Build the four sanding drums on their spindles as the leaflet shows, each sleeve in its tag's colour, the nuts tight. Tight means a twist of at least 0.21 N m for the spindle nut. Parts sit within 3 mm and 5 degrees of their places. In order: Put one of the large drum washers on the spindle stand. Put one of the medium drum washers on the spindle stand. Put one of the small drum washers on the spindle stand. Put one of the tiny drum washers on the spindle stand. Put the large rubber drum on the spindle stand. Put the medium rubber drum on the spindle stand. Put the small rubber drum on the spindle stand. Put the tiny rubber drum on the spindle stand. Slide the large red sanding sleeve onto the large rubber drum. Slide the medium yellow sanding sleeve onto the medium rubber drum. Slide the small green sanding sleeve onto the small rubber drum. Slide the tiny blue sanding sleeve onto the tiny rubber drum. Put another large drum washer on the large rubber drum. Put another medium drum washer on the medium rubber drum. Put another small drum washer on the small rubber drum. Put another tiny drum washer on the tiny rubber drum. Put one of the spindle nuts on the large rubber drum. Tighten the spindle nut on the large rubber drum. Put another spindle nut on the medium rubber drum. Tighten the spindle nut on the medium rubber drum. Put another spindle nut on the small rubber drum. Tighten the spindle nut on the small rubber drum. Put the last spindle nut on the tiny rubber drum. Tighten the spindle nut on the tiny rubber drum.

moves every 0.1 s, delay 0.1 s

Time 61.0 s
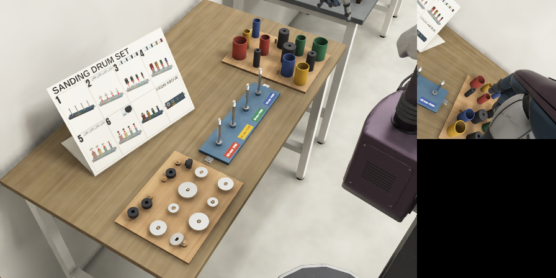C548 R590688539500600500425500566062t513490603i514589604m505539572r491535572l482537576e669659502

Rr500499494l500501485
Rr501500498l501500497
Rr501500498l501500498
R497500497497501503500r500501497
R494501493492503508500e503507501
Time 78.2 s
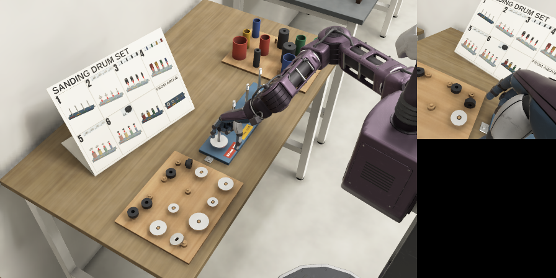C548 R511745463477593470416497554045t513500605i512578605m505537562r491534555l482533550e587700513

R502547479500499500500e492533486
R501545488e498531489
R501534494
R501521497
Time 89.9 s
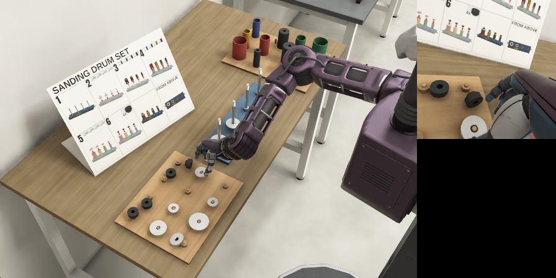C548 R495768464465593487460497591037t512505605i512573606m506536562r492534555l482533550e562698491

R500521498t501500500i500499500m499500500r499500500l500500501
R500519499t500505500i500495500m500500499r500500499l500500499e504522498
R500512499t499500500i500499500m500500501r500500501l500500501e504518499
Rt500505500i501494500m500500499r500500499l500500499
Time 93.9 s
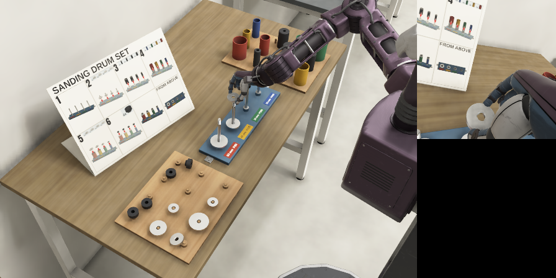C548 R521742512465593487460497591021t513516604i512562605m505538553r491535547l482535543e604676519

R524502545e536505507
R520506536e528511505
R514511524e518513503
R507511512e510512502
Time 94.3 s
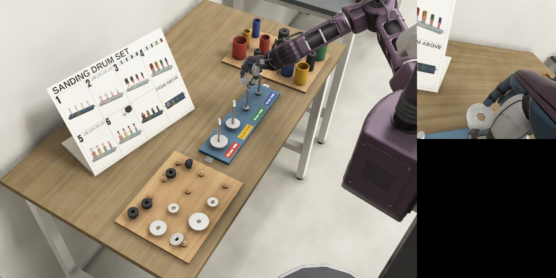C548 R530743530465593487459497591021t513516604i512562605m505538553r491535547l482535543e618678522

R502505504e504505501
hold
hold
hold
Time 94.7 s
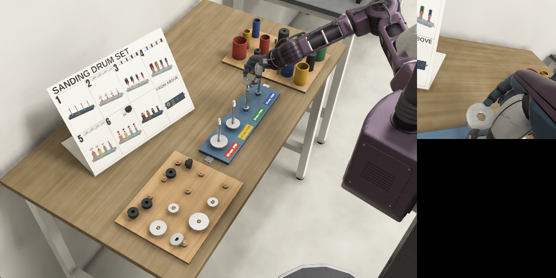C548 R532746534465593487459497591021t513516604i512562605m505538553r491535547l482535543e620681523

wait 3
R499499498
hold
R500499498
hold
hold
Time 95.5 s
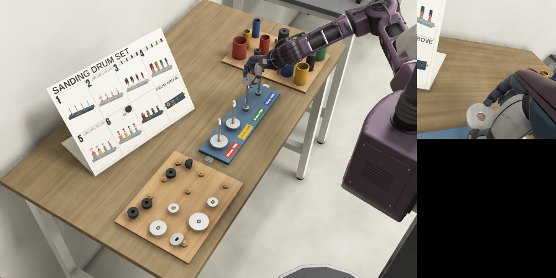C548 R532746533465593487460497591021t513516604i512562605m505538553r491535547l482535543e620681523

R500503499
R500507498
R500508498
R500507498
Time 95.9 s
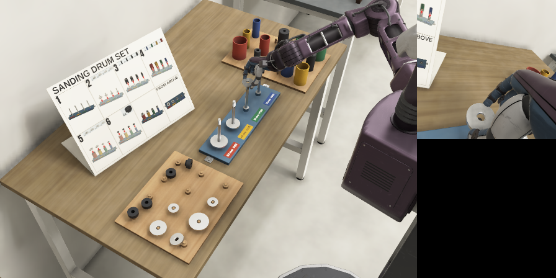C548 R532748533465593487460497591021t513516604i512562605m505538553r491535547l482535543e620682523

R500508499
R501512499
R500522499
R500531498
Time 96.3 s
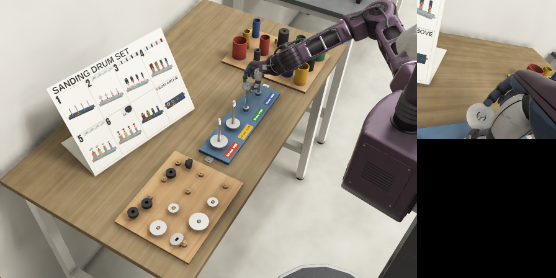C548 R532753533465593487460497591021t513516604i512562605m505538553r491535547l482535543e619684523

R500538498
R500539498e490523498
R500534499e491519498
R500526499e494516498
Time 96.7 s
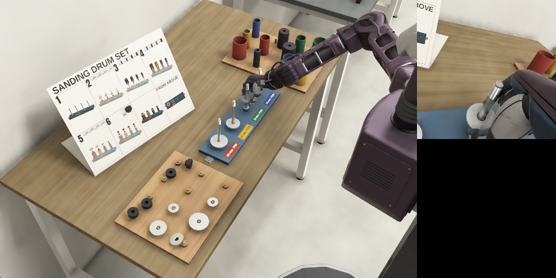C548 R532768533465593487460498591021t513516604i512562605m505538553r491535547l482535543e616693523

R501518498e497512499
R501510499
R500505499
hold
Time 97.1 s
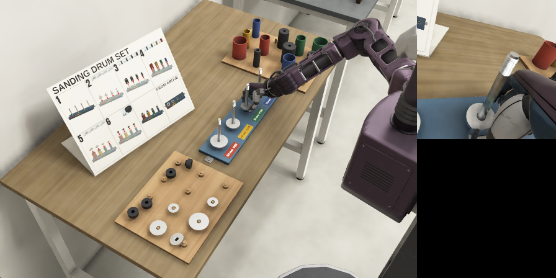C548 R532775533465593487460497591021t513516604i512562605m505538553r491535547l482535543e614698522

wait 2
Rt500506499i501495499
Rt500501500i500499500
Rt500498500i500502500
Rt500496500i500504500
Rt500493500i500506500m500499502r500500501l500500501
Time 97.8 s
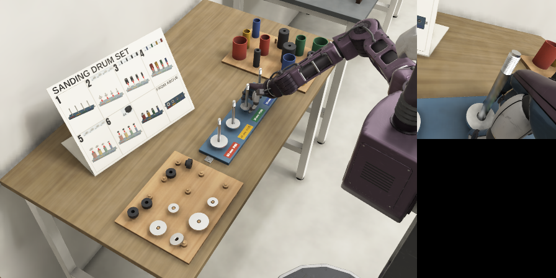C548 R532775533465593487460497591023t512515605i512564605m505538553r491535547l482535543e614698522

Rm500499506r500498503l501498502
Rt500496500m500498506r500499505l501498504
Rt500499500m500499506l500499503
R500492498m500500504r500500502l500500502
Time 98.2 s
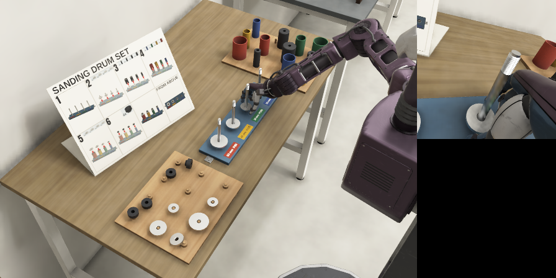C548 R532775533465593487460497591031t512509605i512569605m505536557r491534550l482533545e614698522

R500479498m500501503r500500502l500500503
R500464499l500500502
R501452499r500500502e511470503
R500445498m500500501r500500502l501500501e512464501
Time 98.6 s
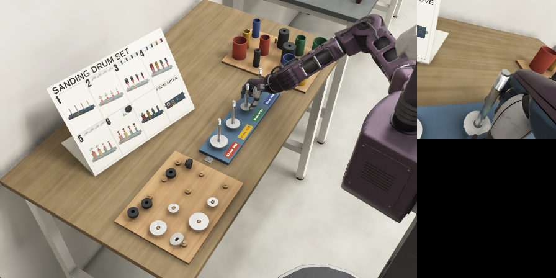C548 R532768533465593487460497592032t512509605i512569605m505537562r491534553l482533548e616694523

R500443497l501500501e512466500
R496452486500498500500e505472498
R490467468500494500500r500500501l500500501
R485483453500491500500
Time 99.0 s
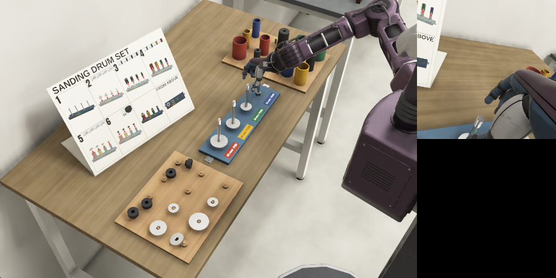C548 R532746531464593487459497591032t512509605i512569605m505537562r491534555l482533549e620681523

R483493447500490500500
R483499445500490500500e476496497
R483500445500490500500
R483499444500490500500
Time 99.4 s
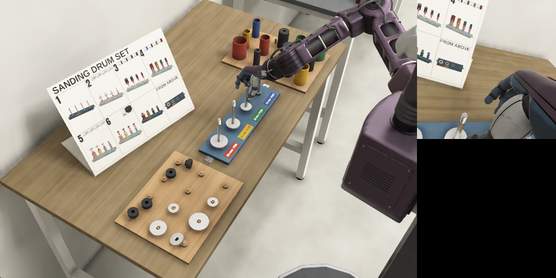C548 R526742512466593483448497585032t512509605i512569605m505537562r491534556l482533550e612678522

R483500444500490500500
R483500445500490500500e465500489
R484500446500490500500e465498487
R484499444499490500500e463498484
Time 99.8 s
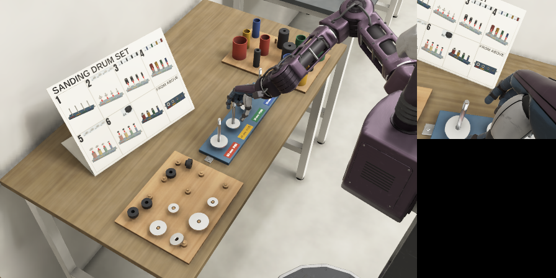C548 R519742490469593479436497577032t512509605i512569605m505537562r491534556l482533550e598679518

R484500444499490500500e463500481
R483500444500490500500
R483500445500490500500
R483501446500488500500
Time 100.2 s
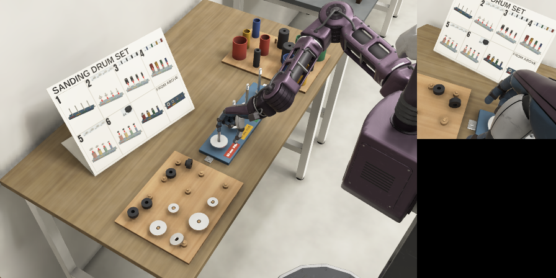C548 R512742467473593474426497568032t512509605i512569605m505537562r491534556l482533550e583678511

R484506448500486500500e469506476
R486516452500487500500e470512474
R488529460e473523475
R491541469
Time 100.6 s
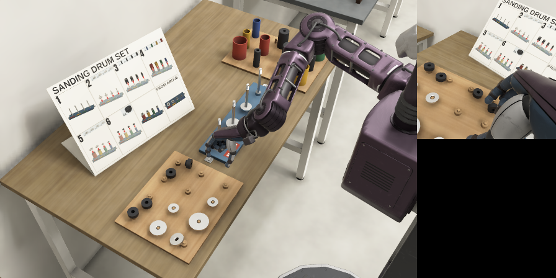C548 R506745447478593470416497554032t512509605i512569605m505537562r491534556l482533550e570681501

R494547479
R497544488e492535487
R500535495e498528493
R501522498e502522498
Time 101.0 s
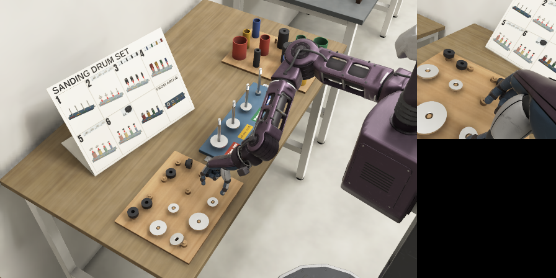C548 R503762437479593469415498552032t512509605i512569605m505537562r491534556l482533550e563696493

R501510499
R500502500
R500500500500499500500
hold
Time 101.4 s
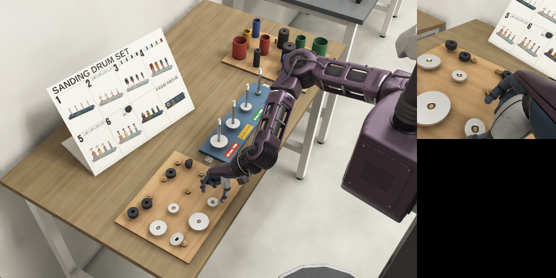C548 R503768437478593469415497552032t512509605i512569605m505537562r491534556l482533550e563702492

hold
hold
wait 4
R501509500t500503500i500497500
R501517500t501508500i501492500m500500498r500500498l500500499e504519499
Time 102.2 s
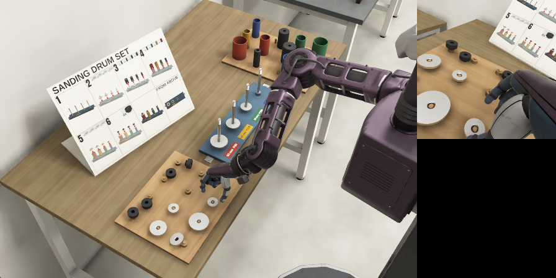C548 R503768437479593469414497551032t512509605i512569605m505537562r491534556l482533550e563702492

R500522499t500502500i500498500m499500500r501500500l501500500e507527499
R500519499m500500501r501500500
R501512499m500500501r500500501
Rt500499500
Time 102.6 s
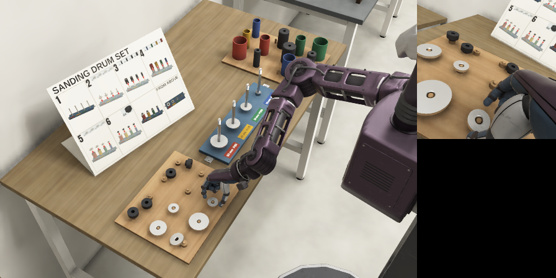C548 R503776437479593469414498551026t513512605i513566605m505536562r492534555l482533550e565710492

hold
hold
R499499498t500511500i500490500
Rt500505500i500495500m500500499r500500499
Rt500504500m500500499r499500500
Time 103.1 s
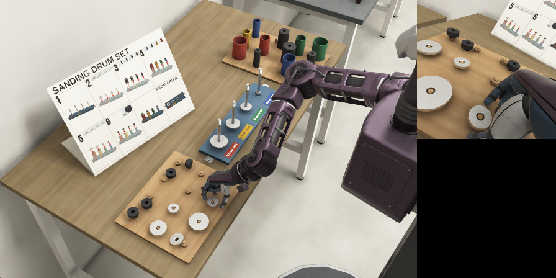C548 R503777437479593469414497551025t513513605i512565605m505537563r492534556l483533550e565711492

Rt500504500i500496500m500500501r500500501
Rt500504499m500500501r501500500
Rt500504500r501500500
Rt500503499
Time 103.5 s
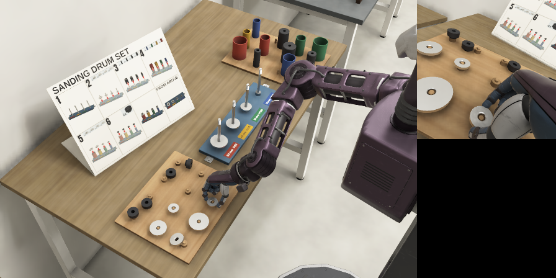C548 R503777437479593469414497551017t513519605i512560606m505536563r492534556l483533550e565711491

R500499499t500508498i501492498m500500498r499500498l500500498
R500492499t501511497i502489497m500500497
R501482499t501510498r500500497l500500498
R501466501t501511498i501489498m500500497l500500498
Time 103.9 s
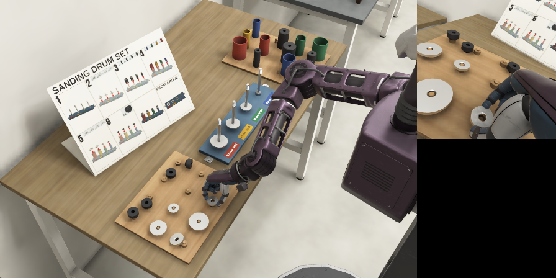C548 R503775437479593469414498552015t512520604i513558605m505536560r491534554l482533548e565710492

R502453503t501507499i501493499m500500497r500500498e499466510
R504445509t501506499i500494499r500500498l500500498e503459514
R506446516500501500500t501507499i501492498m500500497r500500498e509459517
R510452526500503500500t501509498i501491498r500500498l500501498e517462522
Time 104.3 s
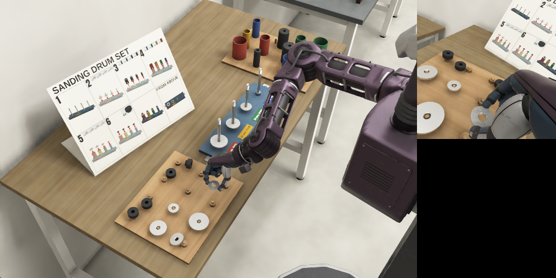C548 R504756439478593469414497552015t513520604i513559605m505536557r492534551l482533546e566698496

R513463535500506500500t500510498i501490498m500500497r500500498
R517476545500510500500t501511498r500501498l500501498
R519488551500512500500m500501498e535489527
R520496554500511499500r500501498e539493527
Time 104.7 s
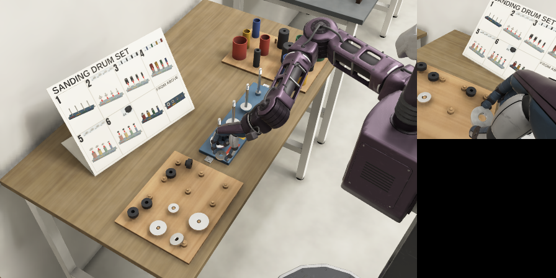C548 R509743455475592471420497560015t513520604i513558605m505537554r492534549l482534544e575687506

R520499555500510499500i502489497m500501499l500501499e542494525
R520499555500510500500t500509498i501491498r499501499e544497523
R520501554501510500500t500505499i501494499e542498519
R520499553501509500500i500495499m500500502r500501501l500499501e541498515
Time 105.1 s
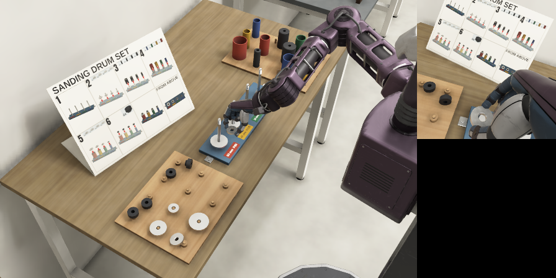C548 R517742475472592474429497570015t513520605i513558605m505538553r492535548l482535543e592684516

R520500554501510499500t500505499r500500502e542500513
R520500554500510500500t501506499m500499502l501499502e541498510
R520500554500510500500t501505499i501495499m500499502
R519499554500509500500r500500501
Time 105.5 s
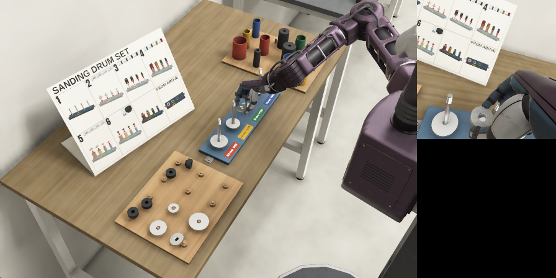C548 R525742498469593479439497579016t513520605i512559605m505537555r492535549l482534544e609684522

R520500554501510499500t500505499
R520499554501510500500
R520499554501510500500e526498500
R519499553500510500500l500500501
